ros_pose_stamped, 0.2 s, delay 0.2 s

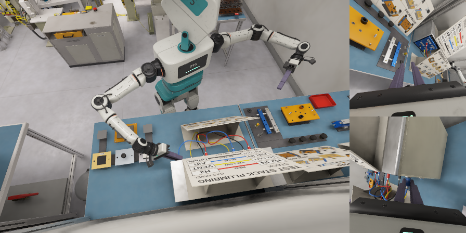R 513 -319 131, 49 60 -63, -24 -60 -76, 14. L 481 476 225, 38 -70 -61, 5 -64 77, 24. Base. Camera 684 -440 1060, -40 23 -89, 52 86 -1
right_pose: {position: {x: 0.5134, y: -0.3191, z: 0.1309}, orientation: {x: -0.875, y: 0.221, z: -0.182, w: 0.391}}
right_gripper: {position: 0.0143}
left_pose: {position: {x: 0.4807, y: 0.4762, z: 0.2248}, orientation: {x: 0.890, y: 0.103, z: 0.164, w: 0.412}}
left_gripper: {position: 0.0240}
base: {forward: 0.0000, left: 0.0000, turn_left: 0.000}

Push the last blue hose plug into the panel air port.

right_pose: {position: {x: 0.5125, y: -0.3188, z: 0.1314}, orientation: {x: -0.876, y: 0.219, z: -0.180, w: 0.392}}
right_gripper: {position: 0.0288}
left_pose: {position: {x: 0.4798, y: 0.4766, z: 0.2250}, orientation: {x: 0.890, y: 0.103, z: 0.164, w: 0.413}}
base: {forward: -0.0001, left: 0.0000, turn_left: 0.000}
